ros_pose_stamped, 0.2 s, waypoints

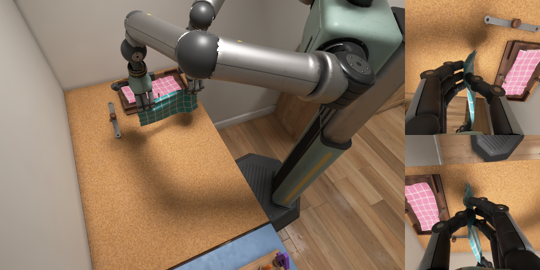R 490 57 211, 0 -1 -100, -65 76 0, 0, tips 0 -6 142, 23 0 144, 0 11 146, -23 -1 144. L 644 189 212, 0 0 -100, 65 -76 1, 0, tips 0 -6 141, 23 -23 146, 0 -22 147, -23 -18 145. Base. Camera 310 762 903, 10 -58 -81, -96 -26 7
right_pose: {position: {x: 0.4905, y: 0.0565, z: 0.2113}, orientation: {x: 0.345, y: -0.939, z: 0.003, w: 0.001}}
right_gripper: {position: 0.0000}
right_thumb: {thumb_x: 0.0000, thumb_y: -0.0060, thumb_z: 0.1420}
right_index: {index_x: 0.0230, index_y: 0.0000, index_z: 0.1442}
right_middle: {middle_x: 0.0000, middle_y: 0.0108, middle_z: 0.1461}
right_ring: {ring_x: -0.0230, ring_y: -0.0009, ring_z: 0.1445}
left_pose: {position: {x: 0.6441, y: 0.1891, z: 0.2122}, orientation: {x: 0.937, y: 0.348, z: 0.000, w: 0.003}}
left_gripper: {position: 0.0000}
left_thumb: {thumb_x: 0.0000, thumb_y: -0.0057, thumb_z: 0.1412}
left_index: {index_x: 0.0230, index_y: -0.0228, index_z: 0.1458}
left_middle: {middle_x: 0.0000, middle_y: -0.0217, middle_z: 0.1466}
left_ring: {ring_x: -0.0230, ring_y: -0.0175, ring_z: 0.1454}
base: {forward: 0.0000, left: 0.0000, turn_left: 0.000}

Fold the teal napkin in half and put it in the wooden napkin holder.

right_pose: {position: {x: 0.4894, y: 0.0564, z: 0.2364}, orientation: {x: 0.345, y: -0.939, z: 0.003, w: 0.002}}
right_gripper: {position: 0.0004}
right_thumb: {thumb_x: 0.0000, thumb_y: -0.0019, thumb_z: 0.1399}
right_index: {index_x: 0.0230, index_y: 0.0006, index_z: 0.1441}
right_middle: {middle_x: 0.0000, middle_y: 0.0058, middle_z: 0.1442}
right_ring: {ring_x: -0.0230, ring_y: -0.0014, ring_z: 0.1443}
left_pose: {position: {x: 0.6430, y: 0.1884, z: 0.2379}, orientation: {x: 0.938, y: 0.348, z: -0.001, w: 0.002}}
left_thumb: {thumb_x: 0.0000, thumb_y: -0.0076, thumb_z: 0.1403}
left_index: {index_x: 0.0230, index_y: -0.0235, index_z: 0.1459}
left_middle: {middle_x: 0.0000, middle_y: -0.0160, middle_z: 0.1457}
left_ring: {ring_x: -0.0230, ring_y: -0.0177, ring_z: 0.1454}
base: {forward: 0.0000, left: 0.0001, turn_left: 0.000}
